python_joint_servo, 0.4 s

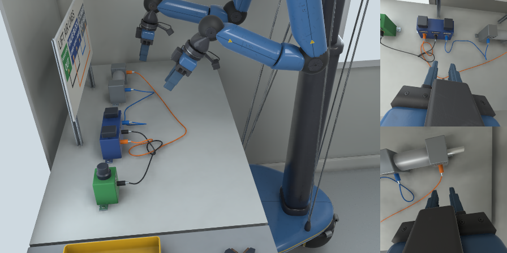R joints -4 9 96 1 -90 -4, 550 -177 117, 26 4 -96, 14 -99 0, 30. L joints 0 -24 138 0 -78 0, 402 215 205, 59 0 -81, 0 -100 0, 30. Torso joints 791. Base. Camera 279 1313 810, 5 -82 -58, -100 -4 -3
right.servo_j([-0.072, 0.165, 1.676, 0.018, -1.571, -0.061])
right.gripper.move(0.030)
left.servo_j([0.001, -0.418, 2.415, 0.005, -1.370, -0.004])
left.gripper.move(0.030)
torso.move(0.791)
base.move(0.000, 0.000, 0.000)

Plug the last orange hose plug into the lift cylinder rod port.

right.servo_j([-0.055, -0.035, 1.981, 0.032, -1.578, -0.075])
left.servo_j([0.001, -0.417, 2.414, 0.004, -1.370, -0.004])
